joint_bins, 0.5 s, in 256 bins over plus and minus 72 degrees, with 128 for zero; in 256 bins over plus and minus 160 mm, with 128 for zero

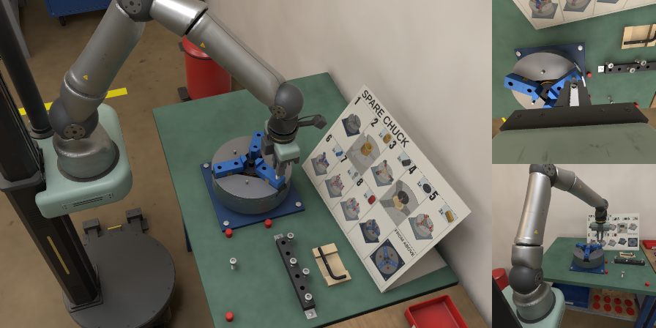R joints 4 29 -33 99 18 58 -44, 488 -256 164, 0 0 -100, 0 -100 0, 13. Torso joints 539. Base. Camera 155 -968 1140, 21 59 -78, 95 -31 1

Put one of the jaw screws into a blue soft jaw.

129 130 129 129 129 125 127 0 128 128 128 128
